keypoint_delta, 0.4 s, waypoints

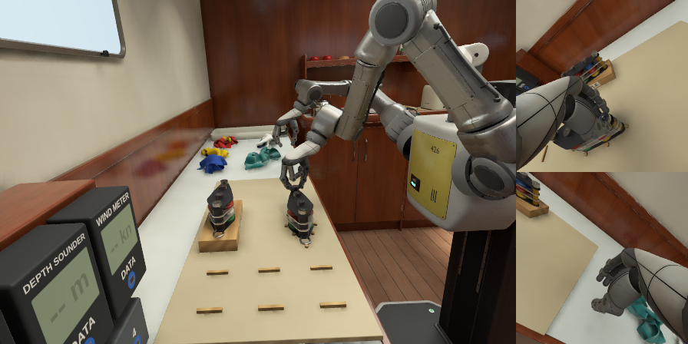R 105 293 1241, 0 100 0, -100 0 1, 35, tips 14 25 134, 26 76 135, 7 76 135, -11 44 71. L 100 350 888, 0 100 -1, 97 0 25, 17, tips 16 -33 134, 26 -66 135, 7 -66 135, -11 -44 64. Base. Camera 1269, -2 32 95, 100 6 0

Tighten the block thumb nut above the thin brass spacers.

R499501500495499500504500500t500500500i500500500m500500500r500500500 L500500499482500480518500526t501483495i499507498m500507498r500499497 B500500500
